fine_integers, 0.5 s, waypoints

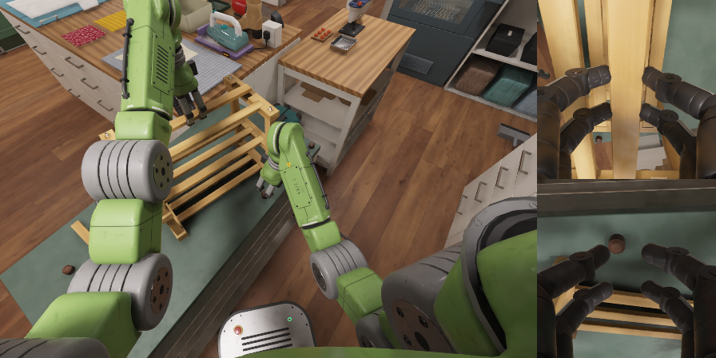R 505 -97 132, 12 11 -99, -67 74 1, 25, tips 18 -21 146, 18 20 146, -18 21 147, -18 -21 147. L 631 100 358, 0 0 -100, 87 49 0, 21, tips 18 18 145, 18 -19 145, -18 -19 145, -18 19 145. Base. Camera 104 -13 801, 54 -10 -84, -19 -98 0
50506,-9740,13168,-10749,27905,991,2503,1829,-2063,14635,1842,2040,14647,-1842,2062,14707,-1842,-2075,14656,63077,10013,35755,15936,27063,42,2113,1810,1832,14532,1842,-1881,14550,-1842,-1874,14530,-1842,1854,14521,0,0,0

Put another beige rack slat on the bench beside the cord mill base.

50485,-9712,13183,-10747,27904,997,2522,1794,-2081,14650,1842,2049,14611,-1842,2073,14702,-1842,-2122,14609,62423,26909,43472,18743,23092,1249,616,1814,-932,13058,1842,2048,12232,-1842,1947,12311,-1842,-1916,12332,11,10,-4
